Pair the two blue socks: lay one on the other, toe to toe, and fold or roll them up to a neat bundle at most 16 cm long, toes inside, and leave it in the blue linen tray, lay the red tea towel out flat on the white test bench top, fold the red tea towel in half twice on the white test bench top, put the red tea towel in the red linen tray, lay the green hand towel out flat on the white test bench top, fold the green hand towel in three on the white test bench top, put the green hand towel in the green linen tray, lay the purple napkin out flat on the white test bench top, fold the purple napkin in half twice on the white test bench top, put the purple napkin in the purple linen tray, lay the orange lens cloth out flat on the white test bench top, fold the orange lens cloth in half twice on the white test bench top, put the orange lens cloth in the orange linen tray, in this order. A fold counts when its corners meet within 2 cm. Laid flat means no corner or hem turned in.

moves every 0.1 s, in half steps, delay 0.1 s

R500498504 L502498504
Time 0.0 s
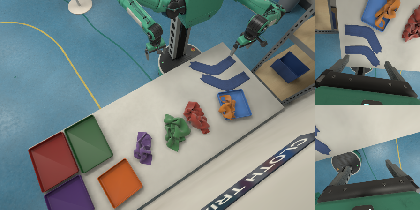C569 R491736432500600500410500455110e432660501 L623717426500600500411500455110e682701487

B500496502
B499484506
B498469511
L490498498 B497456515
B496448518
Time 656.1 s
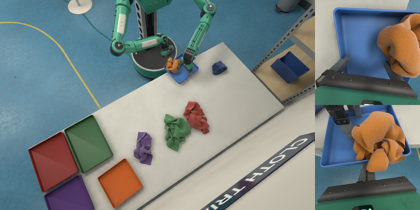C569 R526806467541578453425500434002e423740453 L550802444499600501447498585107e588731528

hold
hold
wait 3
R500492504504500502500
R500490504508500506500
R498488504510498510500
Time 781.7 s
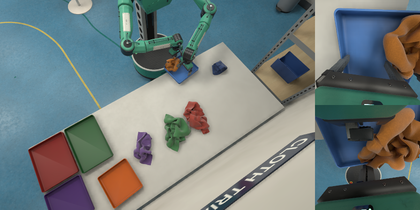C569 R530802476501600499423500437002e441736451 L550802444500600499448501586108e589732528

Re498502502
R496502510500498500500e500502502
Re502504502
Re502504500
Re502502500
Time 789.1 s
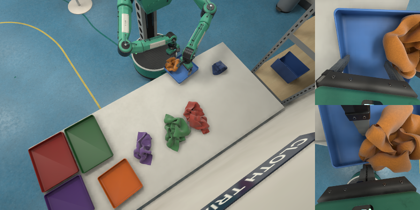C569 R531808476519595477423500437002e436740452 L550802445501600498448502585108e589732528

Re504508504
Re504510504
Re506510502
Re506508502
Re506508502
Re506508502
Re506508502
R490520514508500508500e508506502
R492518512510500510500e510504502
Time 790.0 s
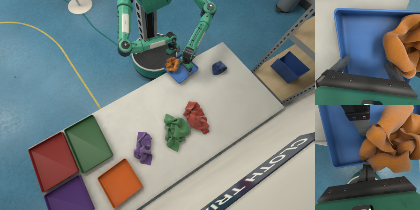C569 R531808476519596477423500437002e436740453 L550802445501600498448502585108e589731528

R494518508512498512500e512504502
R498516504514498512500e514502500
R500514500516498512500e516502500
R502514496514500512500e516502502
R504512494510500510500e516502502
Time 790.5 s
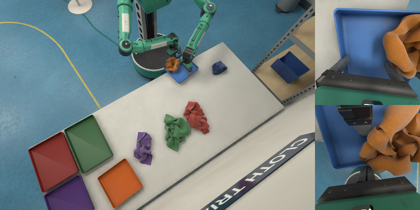C569 R531808476511598486423500436002e439739452 L550802445501600497448503585108e589732528

R504514496508500508500e514504502
R502514498e508506502
Re506504502
Re504506502
Re504506502
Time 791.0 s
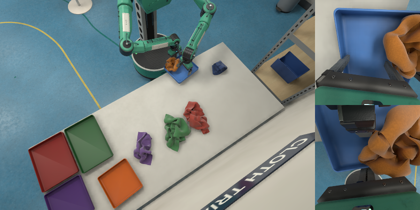C569 R531807475509599489423500436002e440738452 L550802445501600498448503585108e589732528

Re504506502
Re504504502
Re504506502
Re504506502
R500514496e504506502
Re504506502
R500512496e504504502
R500510496e504502502
R500508498e504502500
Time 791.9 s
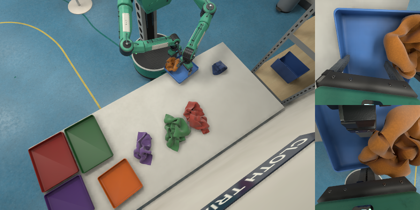C569 R531807475509599489423500436002e440738452 L550802444501600498447502585108e589731528

R500506498e504502500
R498506498e504504502
Re502502502
Re504502502
Re504504502
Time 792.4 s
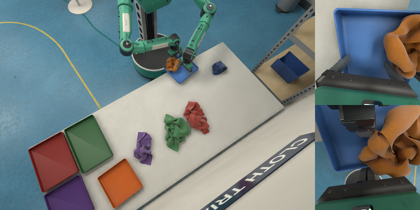C569 R531807475509599489423500436002e440738452 L550802444500600499447501585108e589732528

R500506500e504504502
Re504504502
Re504504502
Re504504500
R500504498e504502500
R500502500e504500500
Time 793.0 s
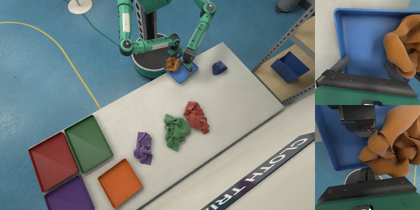C569 R531807475509599489423500436002e440738452 L550802444500600499447501585108e589732528

R500500500e504500502
R500498500e502500502
Re502500500
Re502500500
Re502500500
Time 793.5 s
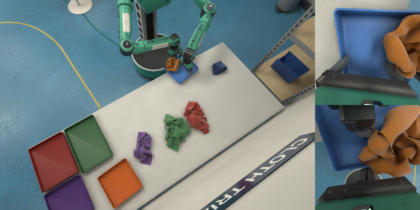C569 R531807475508599490423500436002e440738452 L550802444500600499447500585108e589732528

Re502500500
Re502500500
Re502500500
Re502500500
R500498500e502500500
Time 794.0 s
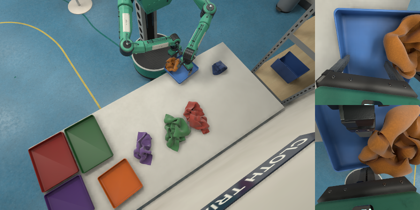C569 R531807475508599490423500436002e440738452 L550802444500600499447500585108e589732528

R500496500e502500500
R500492500e502498500
R500488500e502496500
R500486500e502494500
R500484502e502494500
Re502494500
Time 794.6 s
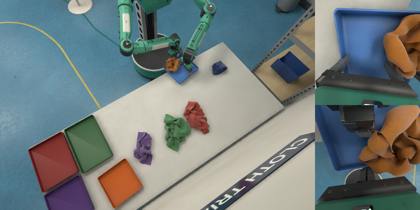C569 R531806475507599490423500436002e440737452 L550802444500600499447500585108e589732528

Re502496500
Re502500500
Re502500500
Re502498500
Re502498500
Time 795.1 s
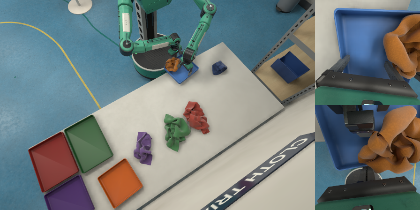C569 R531805475508599490423500436002e440737452 L550802444500600499447500585108e589732528

Re502500500
Re502500500
Re502502500
Re502502502
Re502502502
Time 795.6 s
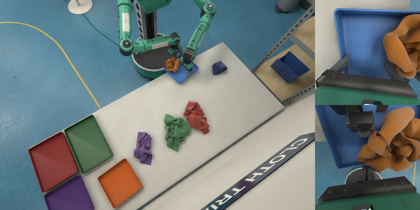C569 R531804475508599490423500436002e440736452 L550802444500600499447501585108e589732528

R502498500e504500500
R500498500e504500500
R500494500e502498500
R500494500e502498500
Re502500500
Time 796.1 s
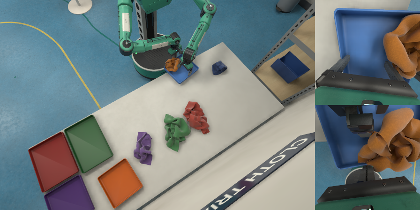C569 R531803475508599490423500436002e440736452 L550802444500600499447501585108e589732528

R502498500e502500500
Re504500500
Re502500500
Re502500502
Re502500502
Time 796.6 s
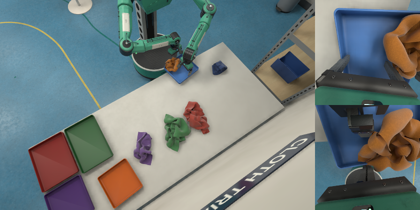C569 R531803475508599490423500436002e440736451 L550802444500600499447501585108e589732528

Re502502500
R500500500e502502500
R500496500e502498500
R500492500e502496500
R500490500e502496500
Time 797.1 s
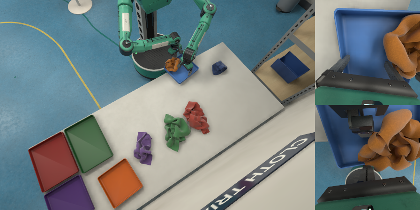C569 R531803475508599490423500436002e440736451 L550802444500600499447501585108e589732528

R502490498e502496500
R502488498e502496500
Re504496498
Re502496498
Re502496500
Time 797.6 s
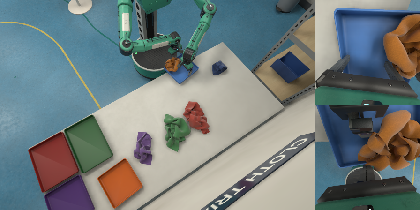C569 R531802475507599490423500436002e440735451 L550802444500600499447501585108e589732528

Re502498500
R502492500e502498500
Re502498500
Re502496500
Re502498500
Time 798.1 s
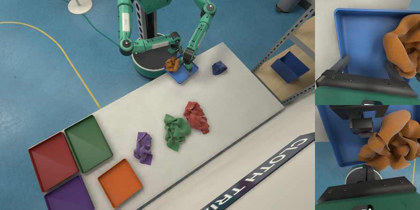C569 R531802475507599490423500436002e440735451 L550802444500600499447501585108e589732528

R500490500e500498500
R500488500e500496500
R500486502e502494500
R502484502e502494498
Re502494498
Re500496500
